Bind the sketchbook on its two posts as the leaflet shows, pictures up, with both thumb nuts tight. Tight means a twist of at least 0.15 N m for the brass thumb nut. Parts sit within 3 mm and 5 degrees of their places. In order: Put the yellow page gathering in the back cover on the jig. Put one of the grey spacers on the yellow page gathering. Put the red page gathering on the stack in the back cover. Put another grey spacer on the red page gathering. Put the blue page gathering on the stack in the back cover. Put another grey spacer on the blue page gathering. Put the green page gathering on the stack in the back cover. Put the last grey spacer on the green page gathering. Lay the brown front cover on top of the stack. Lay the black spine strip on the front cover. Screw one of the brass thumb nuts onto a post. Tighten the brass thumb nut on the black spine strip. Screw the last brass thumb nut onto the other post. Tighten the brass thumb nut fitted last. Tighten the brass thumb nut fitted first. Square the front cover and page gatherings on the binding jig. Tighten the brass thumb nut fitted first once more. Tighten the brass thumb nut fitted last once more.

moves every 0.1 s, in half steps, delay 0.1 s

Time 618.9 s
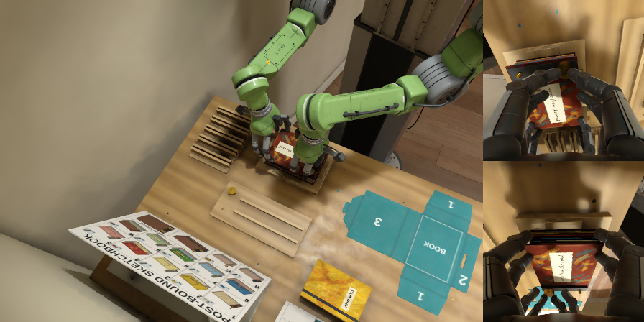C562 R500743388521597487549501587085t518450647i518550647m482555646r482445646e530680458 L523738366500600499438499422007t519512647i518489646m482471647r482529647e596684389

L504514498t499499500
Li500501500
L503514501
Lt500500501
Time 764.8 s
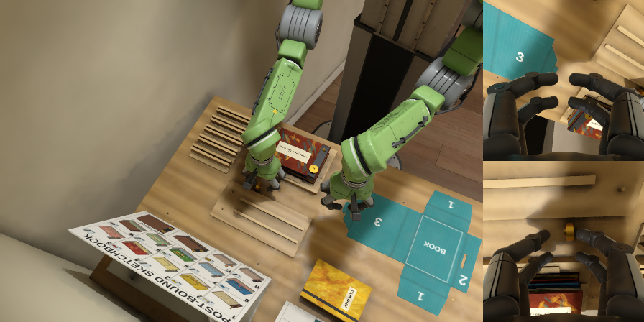C562 R491752362500600500413501550035t518475647i518525646m482525647r482475646e519676432 L541728333500600499400500506012t518514631i518486631m482486631r482514631e596681385

R512498497
R509498496
R510498498
R508498499
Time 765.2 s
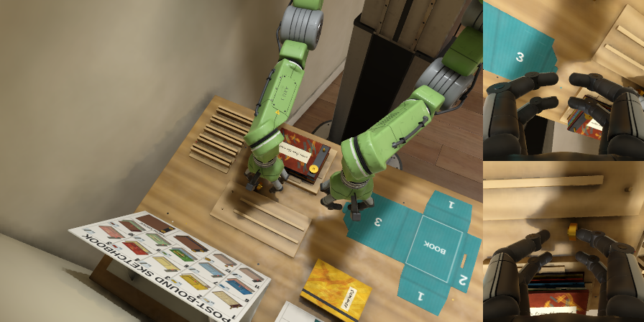C562 R493752361500600500413500550035t518475647i518526646m482525647r482475646e519676431 L541728333500600499400500506012t518514631i518486631m482486631r482514631e596681385

R508498499
hold
hold
hold
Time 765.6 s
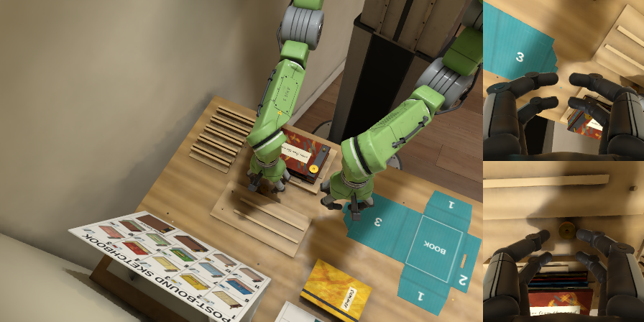C562 R494752360501600500413501550035t518475647i518526646m482525647r482475646e520676431 L541728333500600499400500506012t518514631i518486631m482486631r482514631e596681385

hold
hold
hold
R499498503
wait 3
R501500502
R499502503
R497504503
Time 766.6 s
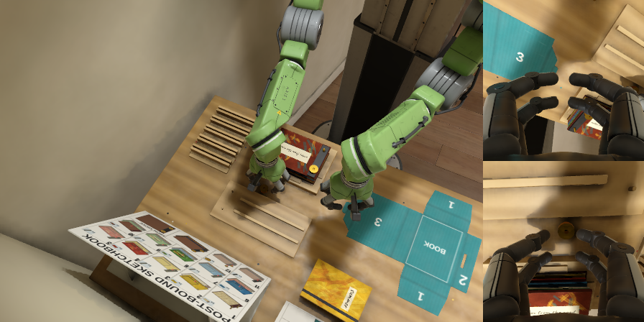C562 R494752360501600500413501550035t518475647i518526646m482525647r482475646e520676431 L541728333500600499400500506012t518514631i518486631m482486631r482514631e596681385

R495506504
R497506503
R499506503
R501506502
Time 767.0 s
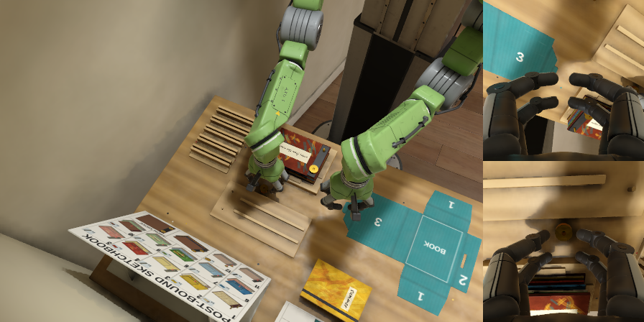C562 R493753361501600500413500549035t518475647i518526646m482525647r482475646e519676431 L541728333500600499400500506012t518514631i518486631m482486631r482514631e596681385

R501506502
R501506502
R501504502
hold
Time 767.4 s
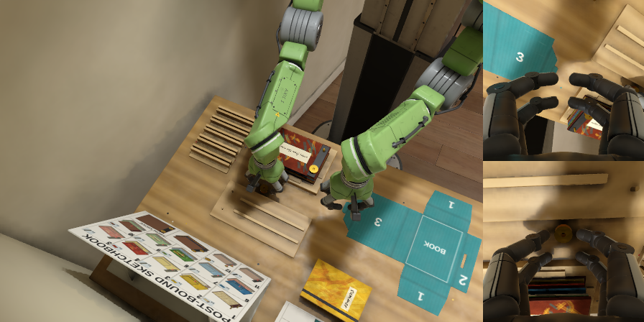C562 R493755361501600500413500549035t518475647i518526646m482525647r482475646e519676431 L541728333500600499400500506012t518514631i518486631m482486631r482514631e596681385

hold
R501502502
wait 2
Rt500503500i500498500m500497500r500502500
Rt500505500i500495500m500495500r500504500
Rt500505500
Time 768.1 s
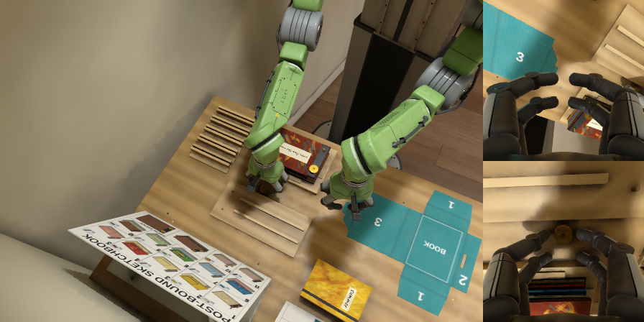C562 R493755361500600500413500550034t518475647i518525646m482525647r482475646e519676431 L541728333500600499400500506012t518514631i518486631m482486631r482514631e596681385

Rt500505500i500495500m500495500r500504500
Rt500505500i500495500m500495500r500504500
Rt500505500m500495500r500504500
Rt500501500i500499500m500495500r500504500
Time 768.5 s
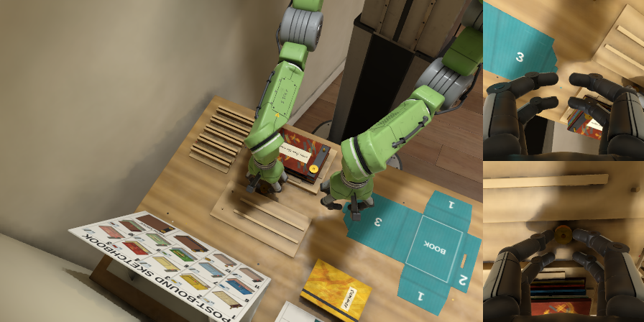C562 R493755361500600500413500549022t518482647i518519646m482520647r482480646e519676431 L541728333500600499400500506012t518514631i518486631m482486631r482514631e596681385

Ri500501500m500495500r500504500
Rt500499500m500495500r500504501
Rm500495500r500504500
Rm500495500r500505500
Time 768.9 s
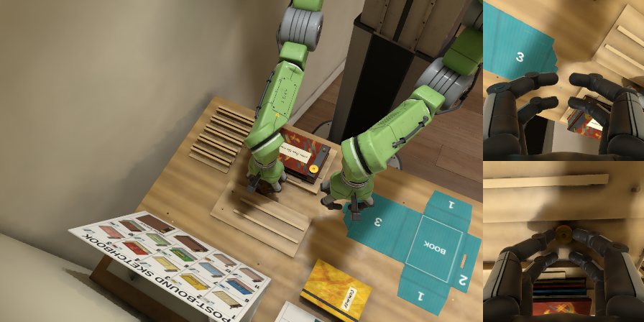C562 R493755361500600500413501549022t518482647i518520647m482514647r482484647e519676431 L541728333500600499400500506012t518514631i518486631m482486631r482514631e596681385

Ri500499500m500495500r500505500
Rm500495500r500505500
Rm500495500r500505500
R502498504m500496500r500505500
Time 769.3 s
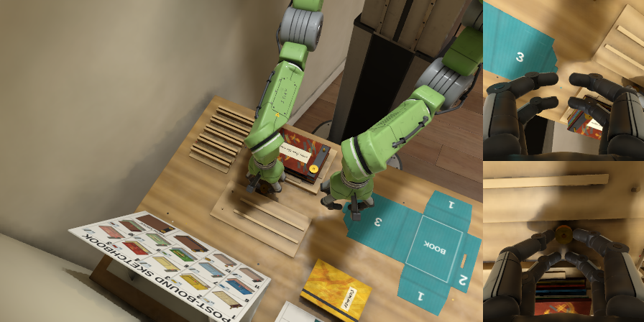C562 R493755361501600500413501550023t518482647i518520647m482508647r482489647e519676431 L541728333500600499400500506012t518514631i518486631m482486631r482514631e596681385

R502496504r500505500
R501494502t500505499i500495499m500495498r500504498
R500490500t500509497i500489497m500490495r500509495
R500490500t500510497i500487496m500487494r500511494
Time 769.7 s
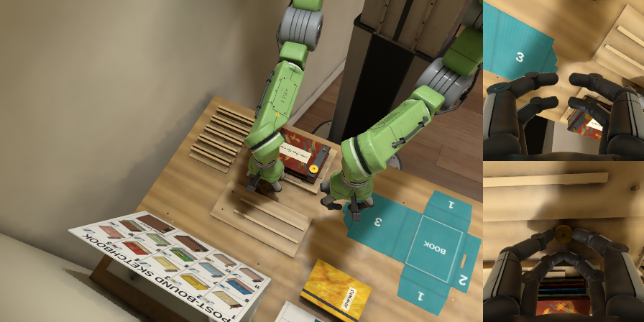C562 R493754361501600500413501550021t518482647i518519647m482506647r482493647e519676431 L541728333500600499400500506012t518514631i518486631m482486631r482514631e596681385

Rm500488494
Rm500488494r500511495
R503498501i500487495
hold
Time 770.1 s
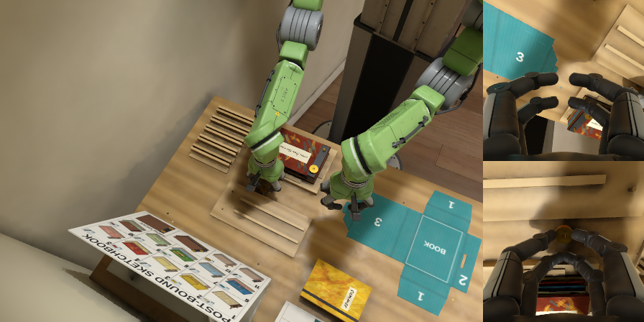C562 R493753361501600500413501550018t518484647i518518647m482505646r482493646e519676431 L541728333500600499400500506012t518514631i518486631m482486631r482514631e596681385

hold
hold
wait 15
R501492502
R501484502
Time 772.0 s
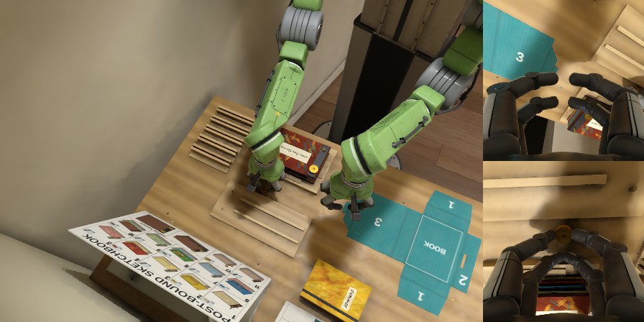C562 R493753361501600500413501550018t518484647i518518646m482505646r482493646e519676431 L541728333500600499400500506012t518514631i518486631m482486631r482514631e596681385

R501470502
R502460504
R503454503500498500500
R506452504500494500500
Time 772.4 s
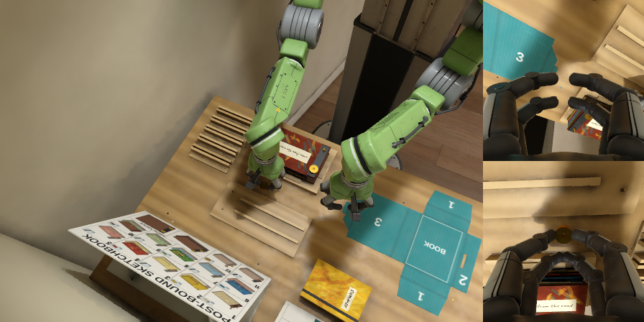C562 R493748361500600500413501550018t518484647i518518646m482505646r482493646e520675432 L541728333500600499400500506012t518514631i518486631m482486631r482514631e596681385

R513444505502484499500
R522440510502474499500
R532454515500466500500
R540472518500464500500t500509496i500488496
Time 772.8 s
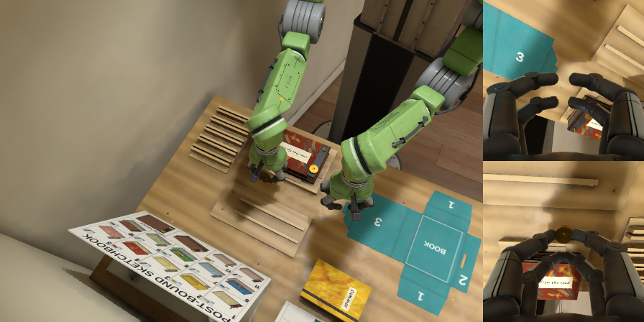C562 R496737362501600500408501540018t518484647i518518646m482505646r482493646e521672434 L541728333500600499400500506012t518514631i518486631m482486631r482514631e596681385

R546488522502466499500
R549494523502466499500
R549498525502466499500
R549494523500466500500
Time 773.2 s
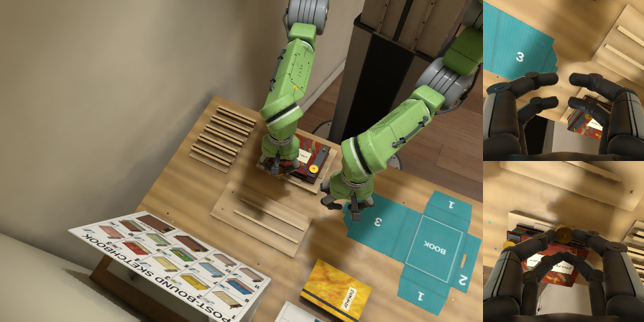C562 R504734366500600500401500517018t518484646i518518646m482505646r482493646e524672439 L541728333500600499400500506012t518514631i518486631m482486631r482514631e596681385

R547496524500466500500
R547496524500466500500e511490526
R550500531501466497500
R552502537501466497500
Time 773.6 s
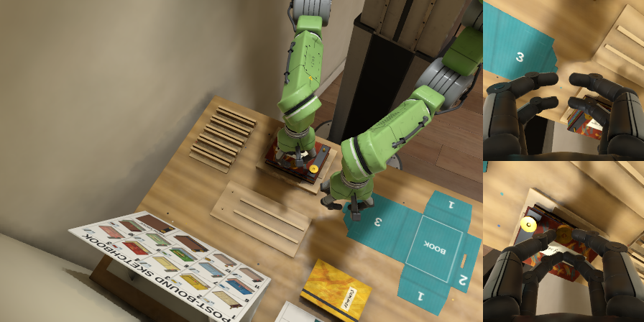C562 R513733370500600500400500492018t518484646i518518646m482505646r482493646e527671446 L541728333500600500400500506012t518514631i518486631m482486631r482514631e596681385

R551504539500466500500
R549498536500466500500
R549498536500466500500
R549502534502466499500
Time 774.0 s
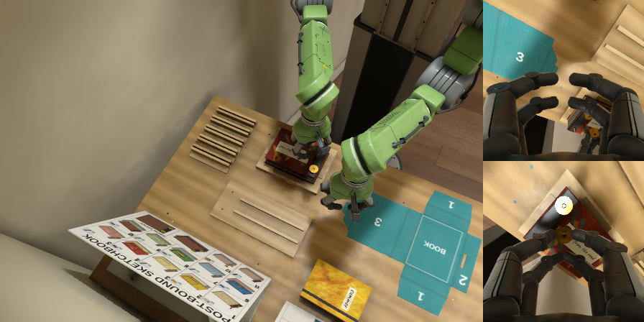C562 R524733377500600500405500468018t518484646i518518646m482505646r482493646e529670454 L541728333500600499400500506012t518514631i518486631m482486631r482514631e596681385

R539508525502474499500
R528512514499484498500
R516514508499492498500
R510510504
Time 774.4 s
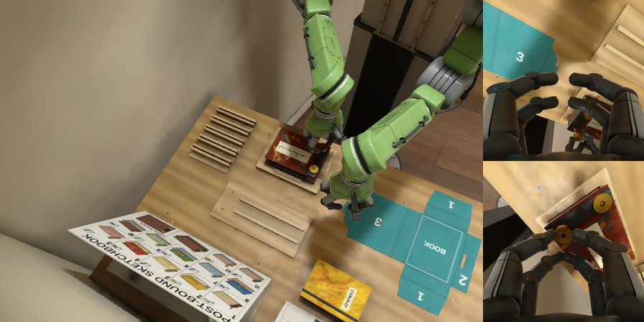C562 R531735382500600501413500451018t518484646i518518646m482505646r482493646e529670458 L541728333500600499400500506012t518514631i518486631m482486631r482514631e596681385

hold
hold
hold
R500500504500498500500
hold
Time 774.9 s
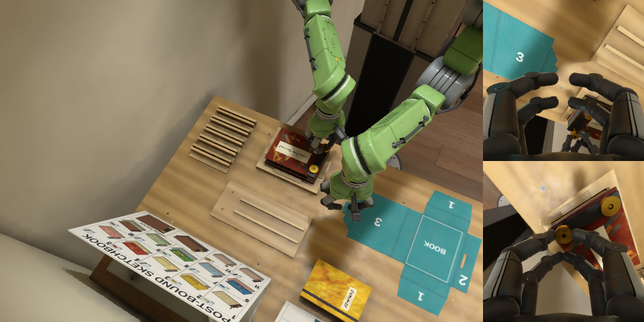C562 R533736382500600501413501450018t518484646i518518646m482505646r482493646e529670459 L541728333500600499400500506012t518514631i518486631m482486631r482514631e596681385

R498500505500500500500
hold
hold
hold
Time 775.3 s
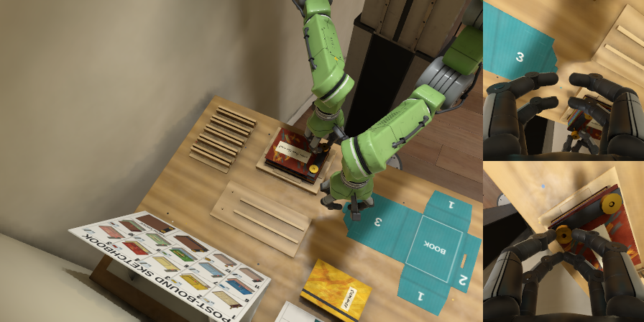C562 R532736383500600501414501450018t518484646i518518646m482505646r482493646e529670459 L541728333500600499400500506012t518514631i518486631m482486631r482514631e596681385

hold
R501500502
hold
R501502502
R501502502
hold
R501502502
hold
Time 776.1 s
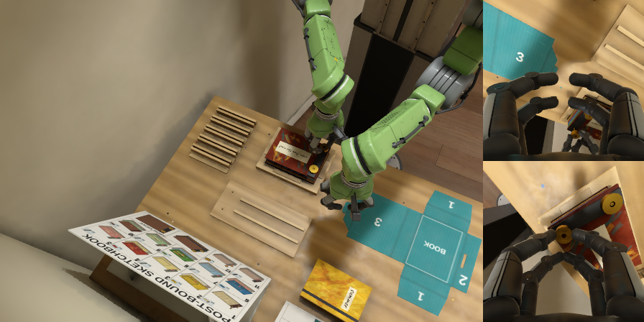C562 R532737383500600501414501450018t518484646i518518646m482505646r482493646e529670459 L541728333500600499400500506012t518514631i518486631m482486631r482514631e596681385

R501502502
hold
hold
hold
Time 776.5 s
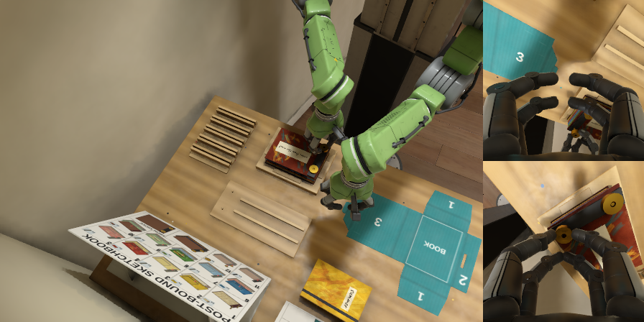C562 R532737383500600501414501450018t518484646i518518646m482505646r482493646e529671459 L541728333500600499400500506012t518514631i518486631m482486631r482514631e596681385

R502500504
R502502504
R501504502
R501504502
hold
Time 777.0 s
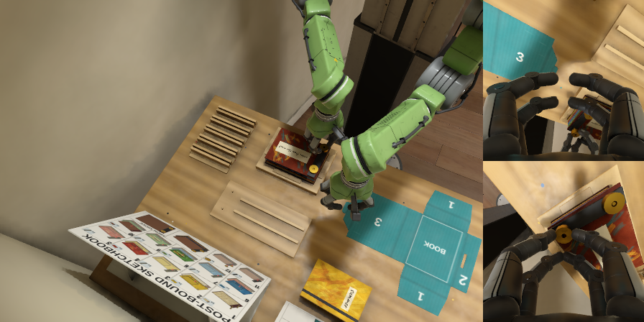C562 R532738383500600501414501450018t518484646i518518646m482505646r482493646e529671459 L541728333500600499400500506012t518514631i518486631m482486631r482514631e596681385

hold
hold
R502498504500508500500
R503498503500518500500
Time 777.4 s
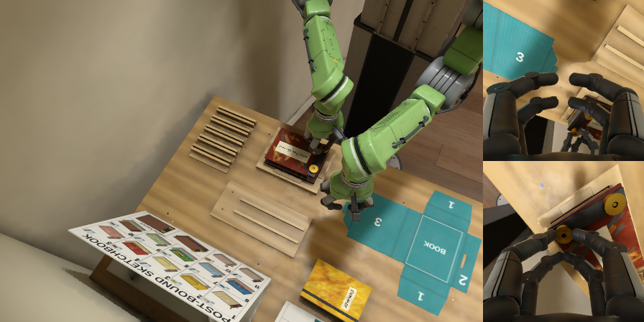C562 R532738383500600501414501450018t518484646i518518646m482505646r482493646e529671459 L541728333500600499400500506012t518514631i518486631m482486631r482514631e596681385

R505500502500528500500
R505500502498536501500
R505498502498540501500
R507498501500542500500
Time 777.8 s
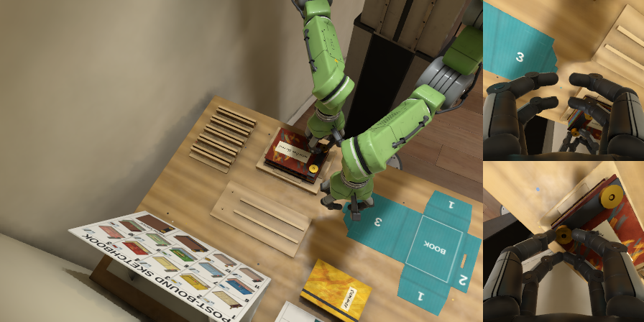C562 R533738384500600501406501466018t518484646i518518646m482505646r482493646e529671460 L541728333500600499400500506012t518514631i518486631m482486631r482514631e596681385

R507498501500542500500
R509496501500542500500
R509496501500540500500
R507498501500540500500
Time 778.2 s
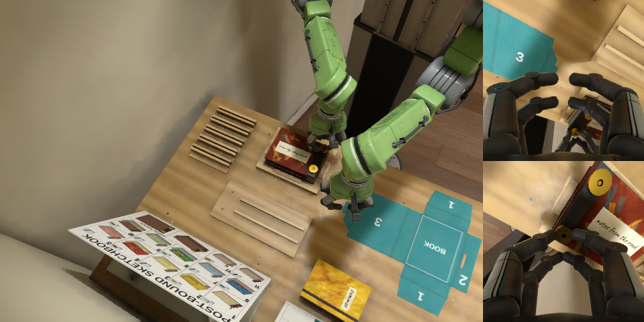C562 R534738384500600501400500495018t518484646i518518646m482505646r482493646e528672460 L541728333500600499400500506012t518514631i518486631m482486631r482514631e596681385

R507500501500542500500
R506498500498542501500
R506498500498542501500
R506498500500540500500
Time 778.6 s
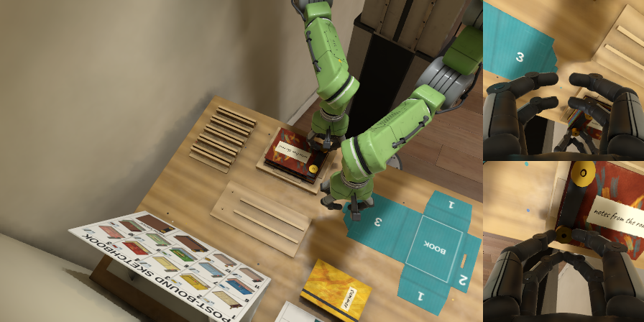C562 R536738384500600500403500524018t518484646i518518646m482505646r482493646e528674459 L541728333500600499400500506012t518514631i518486631m482486631r482514631e596681385

R506498498500540500500
R506498498500540500500
R506496498500542500500
R506496498498542501500
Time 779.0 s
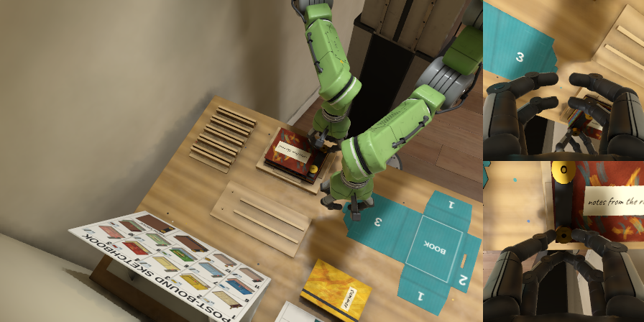C562 R537738383500600500414500550018t518484646i518518646m482505646r482493646e529675459 L541728333500600499400500506012t518514631i518486631m482486631r482514631e596681385

R503498497498540501500
R503500497500540500500
R503498497500542500500
R503498497500542500500
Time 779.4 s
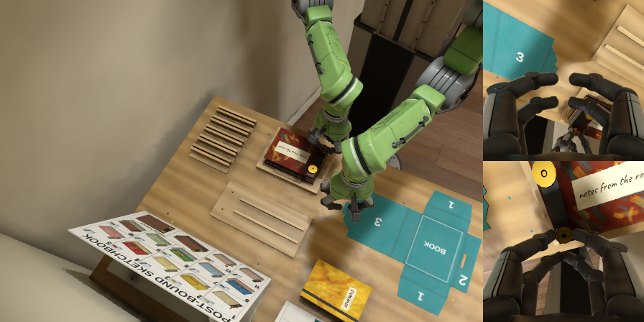C562 R538738382501600500432500573018t518484646i518518646m482505646r482493646e529676458 L541728333500600499400500506012t518514631i518486631m482486631r482514631e596681385

R504500498500540500500
R503500497498540501500
R503498497498542501500
R503498497500542500500
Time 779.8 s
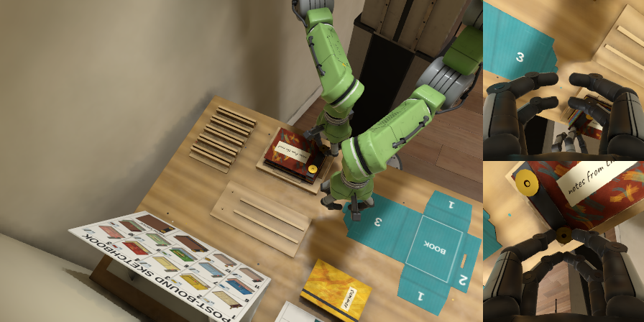C562 R539738381500600500456500590018t518484646i518518646m482505646r482493646e529677457 L541728333500600499400500506012t518514631i518486631m482486631r482514631e596681385

R501498497500542500500
R498498496500540500500
R500498496500540500500
R500498496500540500500
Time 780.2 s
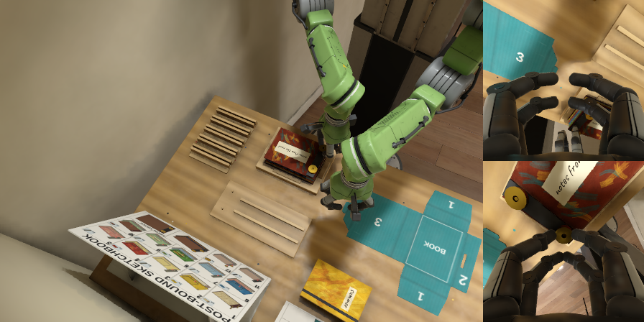C562 R539738380500600500484501599018t518484646i518518646m482505646r482493646e529678455 L541728333500600499400500506012t518514631i518486631m482486631r482514631e596681385

R501498497498534501500
R499498498498524501500
R500498500501512502500
hold
